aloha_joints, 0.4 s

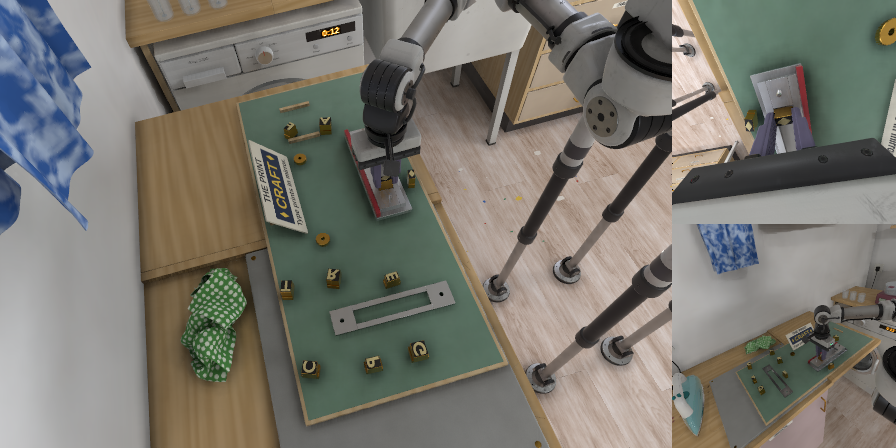R joints 85 98 -86 130 -81 88 -45, 583 -121 931, 0 0 -100, 100 1 0, 22. Torso joints 630. Base. Camera 760 387 1624, -7 -53 -84, -96 26 -8
[1.487, 1.719, -1.506, 2.273, -1.413, 1.527, -0.789, 0.20, 0.630, 0.000, 0.000, 0.000]

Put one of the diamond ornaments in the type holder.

[1.483, 1.711, -1.525, 2.274, -1.431, 1.518, -0.785, 0.17, 0.630, 0.000, 0.000, 0.000]
